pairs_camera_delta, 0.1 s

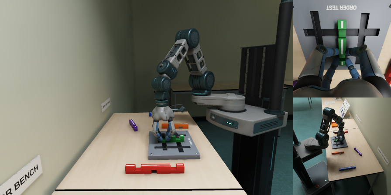R 86 193 863, 7 98 20, -73 18 -66, 29, tips 0 -23 157, 24 0 157, 0 24 156, -23 0 157. Base. Camera 409, -3 -98 -20

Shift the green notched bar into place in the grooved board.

position x=+1 y=+2 z=+1 rotation rx=+0.4 ry=-0.2 rz=+1.0 grip=-15 thumb thumb_x=+0 thumb_y=+8 thumb_z=-3 index index_x=-14 index_y=+0 index_z=-6 middle middle_x=+2 middle_y=-14 middle_z=-6 ring ring_x=+13 ring_y=+0 ring_z=-6 | base forward=+0 left=+0 turn_left=+0.0
